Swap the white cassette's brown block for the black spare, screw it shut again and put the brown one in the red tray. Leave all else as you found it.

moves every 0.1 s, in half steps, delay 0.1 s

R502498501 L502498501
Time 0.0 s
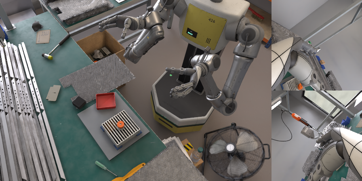C555 R477671453449493414414500552103t509490633i525612635m507613635r489613631e503756501 L541681390401494492492500600104t509510633i525388635m507387635r489387631e630760411

Ri499500500m500498500
Ri497500500m499479498r500489501
Ri494500500m498453484r499455493
Ri493500499m500443458r499438468
Rm501461455r500450443
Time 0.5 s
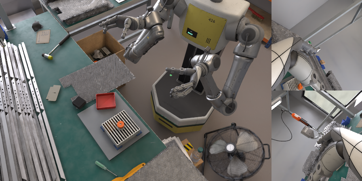C555 R477671453449493414414500552080t509490633i519612635m505562615r488565620e503756501 L541681390401494492492500600104t509510633i525388635m507387635r489387631e630760411

Rm502485470r500479452
Rm501497488r501496479
Rm500499493r501500493
Rm500500495r501500497
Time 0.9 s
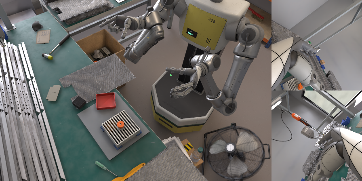C555 R477671453449493414414500552073t509490633i517612634m507547583r489543574e503756501 L541681390401494492492500600104t509510633i525388635m507387635r489387631e630760411

hold
hold
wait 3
Li498500500m499509500r500503500
Li496500500m499532493r499526500
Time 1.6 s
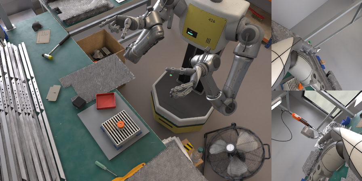C555 R477671453449493414414500552073t509490633i517612634m507547580r489543571e503756501 L541681390401494492492500600104t509510633i524387635m506390635r489388631e630760411

Li493500500m499556471r499558481
Li494500500m501549453r500561454
Lm503527457r501535447
Lm502508477r501510467
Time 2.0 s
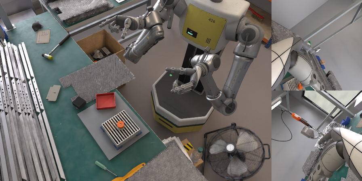C555 R477671453449493414414500552073t509490633i517612634m507547580r489543571e503756501 L541681390401494492492500600075t509510633i517388635m506449595r488454597e630760411

Lm500502492r501502488
Lm500501497r501500494
hold
Lm500500499
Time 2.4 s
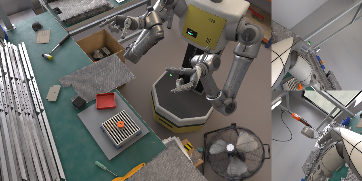C555 R477671453449493414414500552073t509490633i517612634m507547580r489543571e503756501 L541681390401494492492500600074t509510633i517388634m507453580r489457572e630760411

Lr500500499
hold
R501494503 L501494503
R501482503e501486503 L501482503e502484501
R503466502e501468505 L502466501e503468502
R503452502e500456500 L503452502e500454500
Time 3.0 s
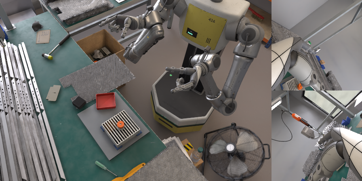C555 R477668453449493414414500552073t509490633i517612634m507547580r489543571e503752501 L541678390401494492492500600074t509510633i517388634m507453580r489457571e629757411

R503444502e497450489 L503444502e492450493
R502448501e498452492 L502448501e494452494
R502454501e500458500 L502454501e498456499
R501456503e501460503 L501458503e502458501
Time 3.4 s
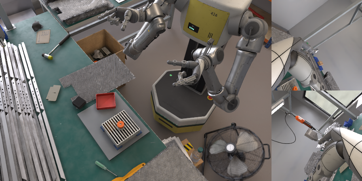C555 R477657453449493414414500552073t509490633i517612634m507547580r489543571e502742499 L541667390401494492492500600074t509510633i517388634m507453580r489457571e628747410

R501460503e502464508 L501460503e505462503
R502472501e506474517 L502472501e512470507
hold
hold
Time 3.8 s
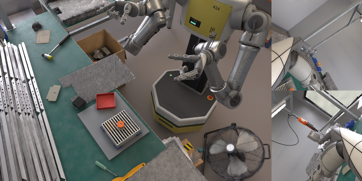C555 R477651453449493414414500552073t509490633i517612634m507547580r489543571e503736501 L541661390401494491491500600074t509510633i517388634m507453580r489457571e630740411

hold
hold
hold
L502496504
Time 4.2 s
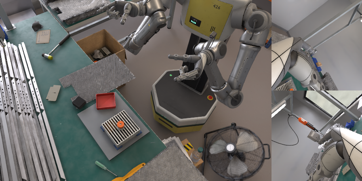C555 R477651453449493414414500552073t509490633i517612634m507547580r489543571e503736501 L541661390401494492492500600074t509510633i517388634m507453580r489457571e630741411

hold
hold
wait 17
R504502493501496505500t501505501i500492502 L504502493497502498500t501495500i500507501
R507508483504494509500t501508501i499488502 L506508482492504493500t501492501i499511501
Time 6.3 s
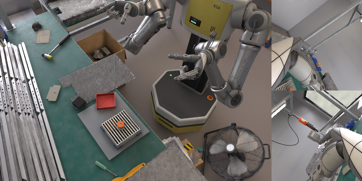C555 R477651453449493414414499551073t509490633i517612634m507547580r489543571e503736502 L541661390400494492492500600073t509510633i517388634m507453580r489457571e631740411

R512516472509488517500t502510500i500487501 L511516469488508486500t501490501i499512501
R514520460512482523500t502510500i500489500 L515524458482510480500t502490500i500510500
R517524452514480527500t502510500i500490500e483516580 L521528452478512478500t502490500i500510500e604470454
R517528447513478529500t502510500i500490500e478508580 L522528450478514478500t502490500i500510500e610462455
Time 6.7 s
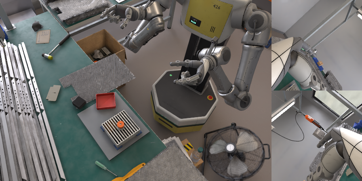C555 R479654446457493410411487544054t511502634i516596636m507547580r489543571e503740510 L543665384400503497497510600055t511498634i516402635m507453580r489457571e641738405

R517528447513476529500t502510500i500490500e476504576 L526530452476514477500t502491500i500510500e607456461
R516530449515476530500t502510500i500495500e474498568 L526530455476514477500t502490500i500511500
R518530450515476530500t502509500i500496500e471490562 L529530459477514475500t502490500i500505500
R518530453515476530500t500502500i500496500e470484554 L530528460477514475500t501491500i500505500
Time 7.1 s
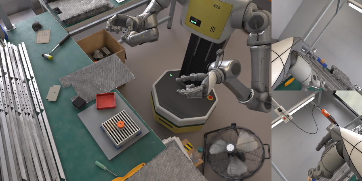C555 R484661433474496403411461525033t513516634i516585636m507547580r489543571e496740527 L548673373403523506512527595033t513484634i516418635m507453580r489457571e668726395

R517528455513476529500t500501500e470480547 L533528464476514477500t499499500i500506500
R518530457513478529500t500501500e468478542 L534530466476514477500t500485497i502521495m500500498r500500498
R518532457515478530500t500499500i500498500e470474536 L534530469476514474500t500501500i500501500m500500501r499500500
R519532460515476530500t500504500i500494499m500500499r500500499e470472531 L537528473476514474500t500500501m500500501r500500501
